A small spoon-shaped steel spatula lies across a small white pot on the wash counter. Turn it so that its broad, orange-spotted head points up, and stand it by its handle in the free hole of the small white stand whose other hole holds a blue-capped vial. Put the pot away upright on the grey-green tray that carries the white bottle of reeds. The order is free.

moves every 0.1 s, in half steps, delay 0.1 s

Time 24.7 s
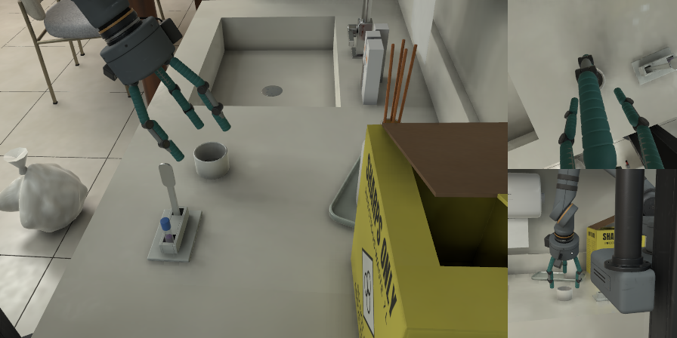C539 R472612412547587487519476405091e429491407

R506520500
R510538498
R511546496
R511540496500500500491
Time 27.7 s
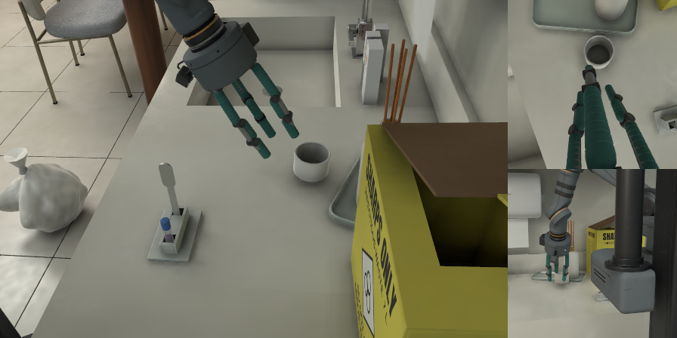C539 R506616412547588492530476408049e448498402

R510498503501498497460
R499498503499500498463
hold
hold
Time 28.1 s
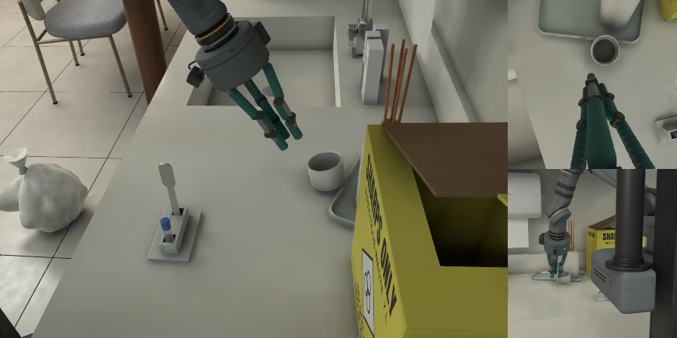C539 R509615413548588493531476408015e450499401

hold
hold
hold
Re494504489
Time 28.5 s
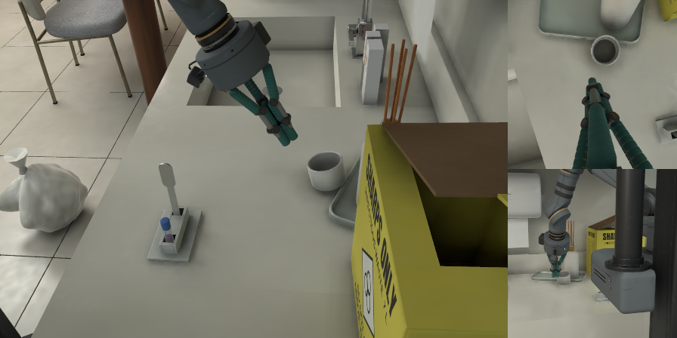C539 R509615413548588493531475408002e450499401

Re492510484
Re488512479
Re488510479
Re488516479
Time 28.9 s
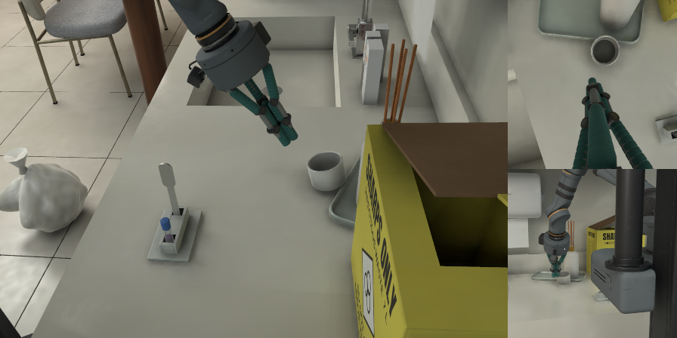C539 R509615412548587492531475408002e448501398

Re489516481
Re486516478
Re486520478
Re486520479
